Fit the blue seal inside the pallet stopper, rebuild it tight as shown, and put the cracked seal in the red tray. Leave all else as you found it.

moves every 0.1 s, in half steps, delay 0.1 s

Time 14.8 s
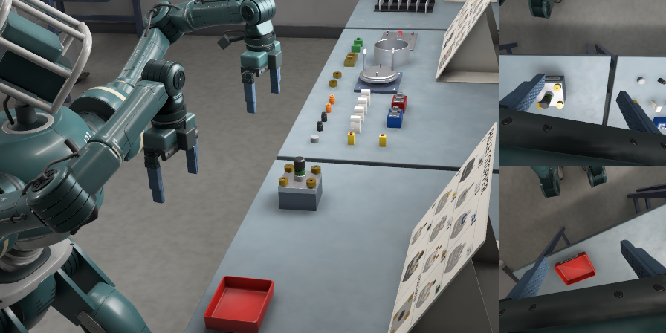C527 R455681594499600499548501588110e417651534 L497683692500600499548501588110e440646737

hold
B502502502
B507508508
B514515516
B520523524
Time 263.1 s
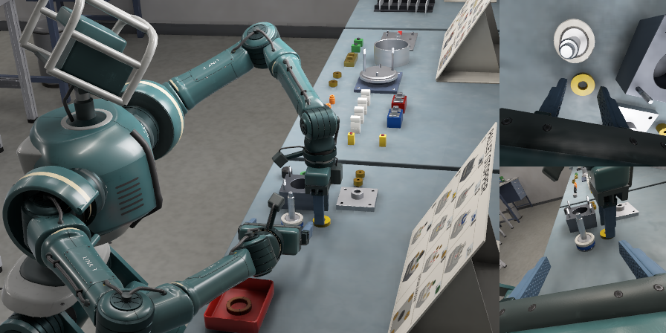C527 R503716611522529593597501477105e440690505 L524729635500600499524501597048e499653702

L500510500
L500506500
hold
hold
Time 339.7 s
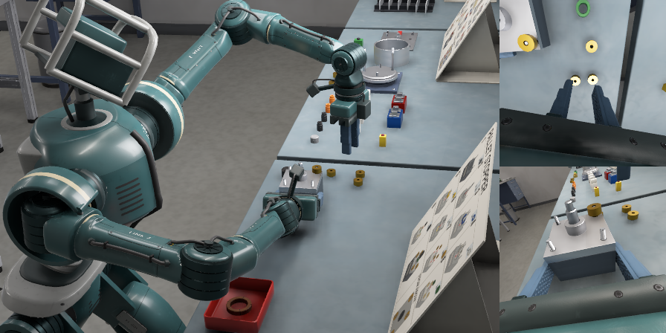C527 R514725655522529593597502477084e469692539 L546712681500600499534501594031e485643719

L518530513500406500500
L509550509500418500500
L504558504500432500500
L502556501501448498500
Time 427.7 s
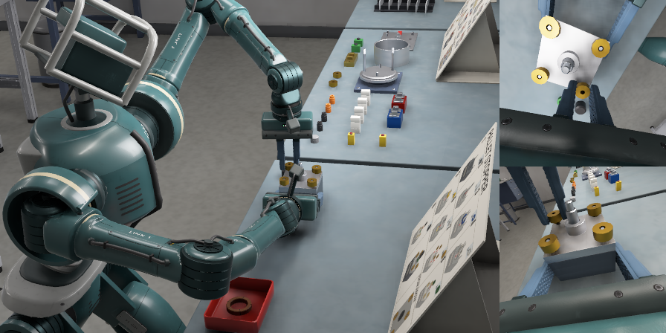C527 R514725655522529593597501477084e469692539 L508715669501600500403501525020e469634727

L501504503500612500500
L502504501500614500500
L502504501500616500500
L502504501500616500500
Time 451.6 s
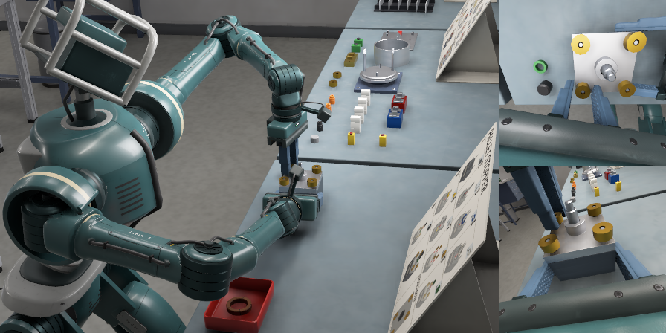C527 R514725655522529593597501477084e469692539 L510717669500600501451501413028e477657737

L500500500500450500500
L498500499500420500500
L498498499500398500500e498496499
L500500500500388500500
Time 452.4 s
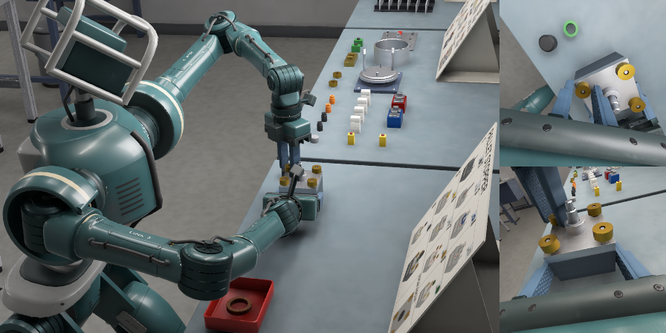C527 R514725655521529593597501477084e469692539 L510716670499600500574501433028e476654736

L500500500500388500500
L500500500500386500500
L500500500500386500500e496488494
L500498500500386500500
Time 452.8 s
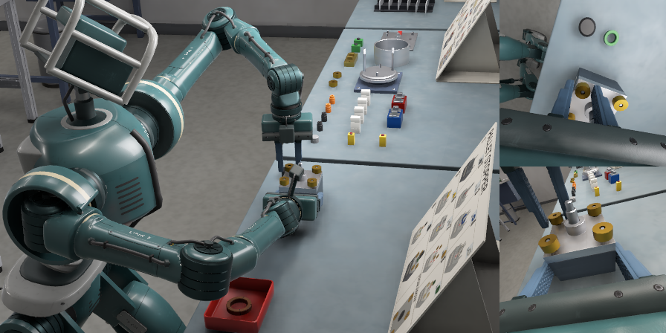C527 R514725655521529593597501477084e469692539 L510717670499600499599501514028e475651736

L500500500500386500500
L501498498500384500500
L499498497500386500500e496486494
L498500499500386500500
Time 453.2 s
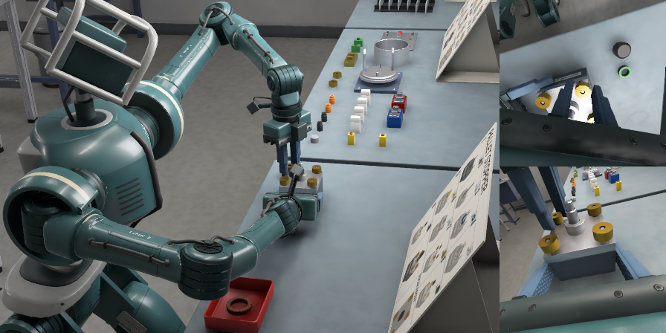C527 R514725655521529593597501477084e469692539 L509716670500600499553501585028e474647734

L500500500500386500500
L500500500500388500500
L500500500500386500500
L500500500500386500500
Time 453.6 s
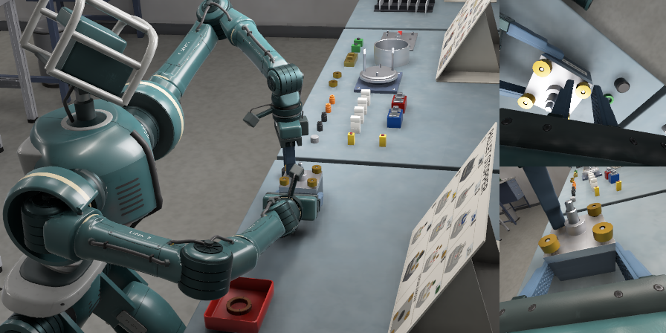C527 R514725655521529593597501477084e469692539 L508716670501600500470501595028e472641731

L500500500498386499500e492480489
L500500500498388499500
L500500500500390500500
L500500500500410500500
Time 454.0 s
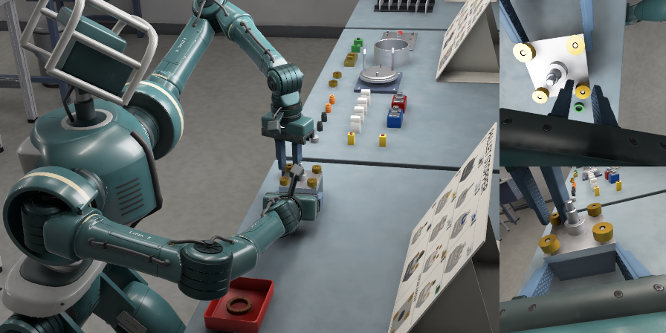C527 R514725655521529593597501477084e469692539 L508717669501600500408501538028e470636728

L500500500500434500500
L500500500500466500500
L500500500500490500472
hold
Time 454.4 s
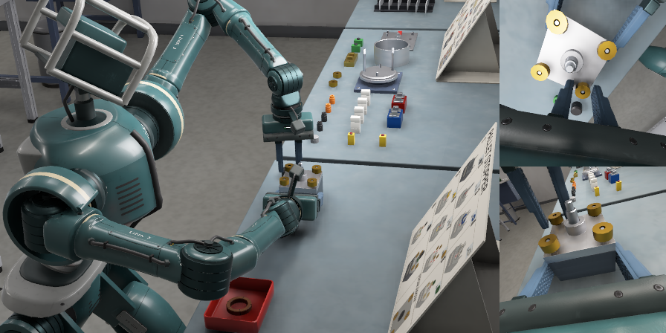C527 R514725655521529593597501477084e469692539 L509717669501600500400501498028e469633726

hold
hold
hold
hold
L500500500500522500500
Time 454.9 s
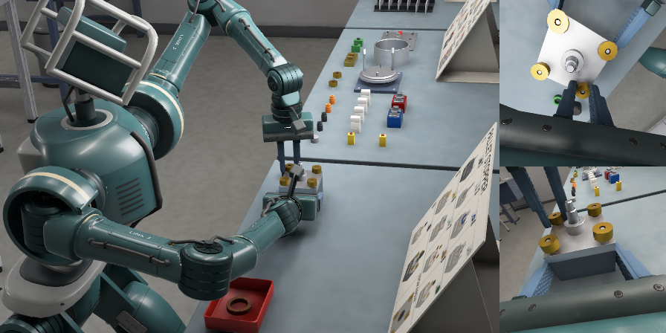C527 R514725655521529593597501477084e469692539 L509717669501600500400501498020e469633726

L500500500500548500500
L500500500500576500500
L500500500500598500500
L500500500500608500500
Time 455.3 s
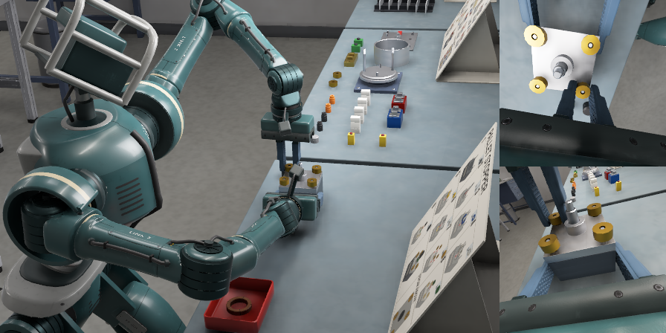C527 R514725655522529593597501477084e469692539 L508717669501600500414501551020e470638729

L500498500500610500500
L500500500500610500500
L500500500500610500500
L500500500500610500500
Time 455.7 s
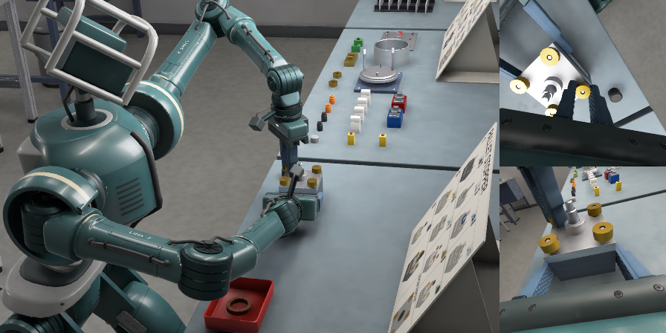C527 R514725655522529593597501477084e469692539 L508717670501600499480501598020e472643732

L500500500500612500500e509528513
L500500500500608500500
L500498500500608500500
L500500500500612500500
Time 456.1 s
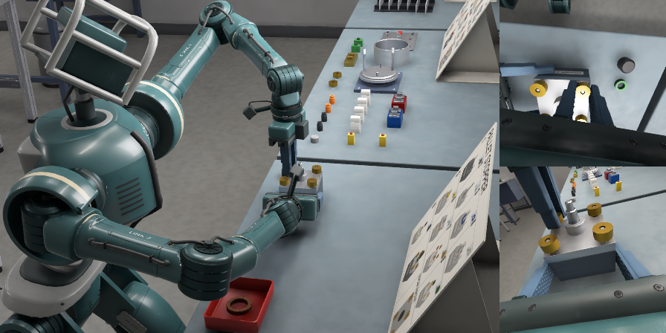C527 R514725655522529593597501477084e469692539 L509717670500600499560501580020e474648735

L500500500500610500500
L500500500500608500500
L500500500500610500500e506518505
L500500500500610500500
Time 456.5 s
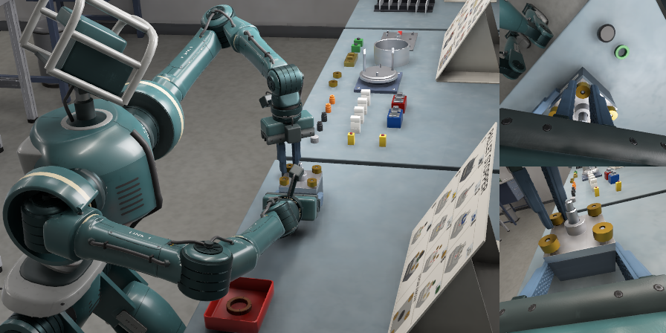C527 R514725655522529593597501477084e469692539 L510717670499600500600501509020e475651736

L500498500500610500500
L500498500500606500500
L500498500500600500500e505514503
L500498500500590500500
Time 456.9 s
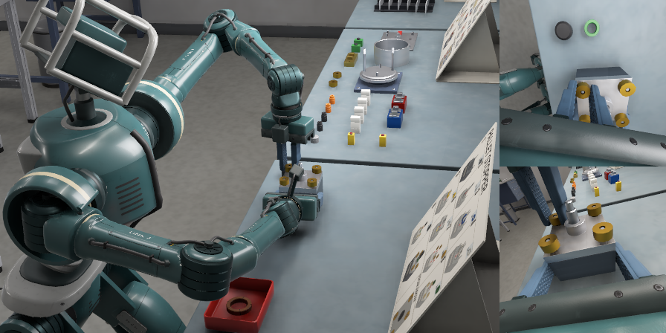C527 R514725655522529593597501477084e469692539 L510717670499600500575501434020e476654737

L500498500500582500500
L500498500500572500500
L500498500500564500500
L500498500500556500500
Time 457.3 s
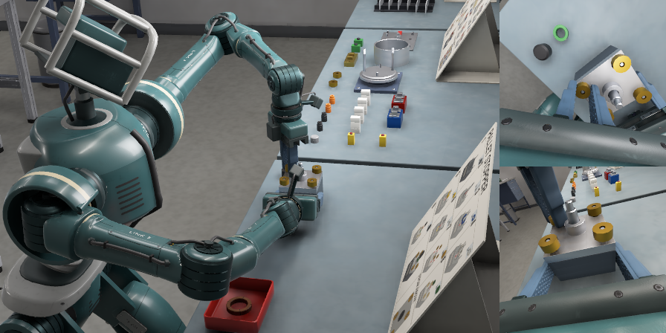C527 R514725655522529593597501477084e469692539 L510717669499600501529501404020e476655737

L500498500500550500500
L500498500500544500500e502510501
L500498500500540500500
L500498500500536500500
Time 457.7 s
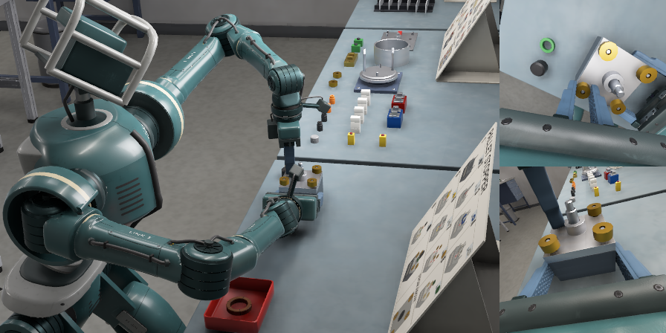C527 R514725655522529593597501477084e469692539 L510717669499600501495501400020e477657737

L500500500500534500500
L500500500500530500500
L500500500500526500500
L500500500500518500500
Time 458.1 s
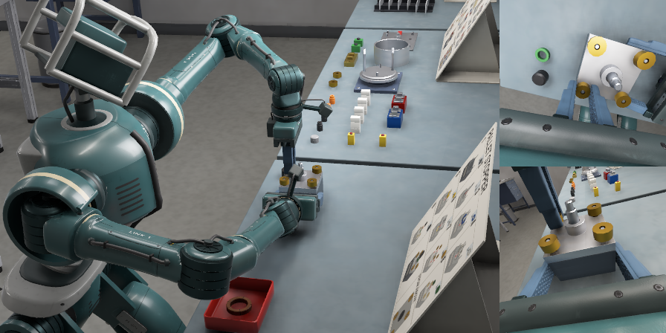C527 R514725655522529593597501476084e469692539 L510717669500600501474501403021e477657737

hold
hold
L500500500500502500515
L500500500500502500509
